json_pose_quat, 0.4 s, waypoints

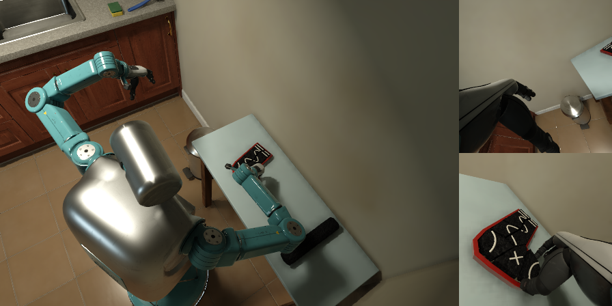R 506 -172 842, 0 0 -100, 98 -22 0, 32, tips 15 15 124, 15 79 125, 6 45 62. L 431 368 1130, 0 0 -100, -100 0 0, 96, tips 15 12 123, 21 -106 124, 4 -106 125. Base. Camera -90 -367 2055, 45 25 -86, 58 -82 6
{"right": {"position": [0.506, -0.172, 0.842], "rotation": [0.001, 0.781, 0.624, 0.000], "gripper": 0.032, "thumb": [0.015, 0.015, 0.124], "index": [0.015, 0.079, 0.125], "middle": [0.006, 0.045, 0.062]}, "left": {"position": [0.431, 0.368, 1.130], "rotation": [0.000, -0.707, 0.707, 0.000], "gripper": 0.096, "thumb": [0.015, 0.012, 0.123], "index": [0.021, -0.106, 0.124], "middle": [0.004, -0.106, 0.125]}, "base": [0.000, 0.000, 0.000]}

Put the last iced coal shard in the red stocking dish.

{"right": {"position": [0.505, -0.173, 0.839], "gripper": 0.017, "thumb": [0.016, 0.028, 0.122], "index": [0.016, 0.065, 0.124]}}
